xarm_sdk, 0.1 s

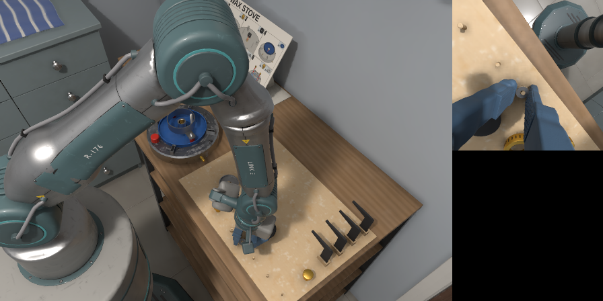R 364 -196 24, -6 13 -99, -43 89 14, 18. Camera 70 -460 893, 43 45 -78, 72 -69 -1
arm.set_servo_cartesian([364.2, -196.0, 23.7, 171.7, 0.1, -154.0])
arm.set_gripper_position(169)

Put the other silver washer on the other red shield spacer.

arm.set_servo_cartesian([364.3, -196.1, 24.5, 172.1, 0.2, -154.0])
arm.set_gripper_position(141)
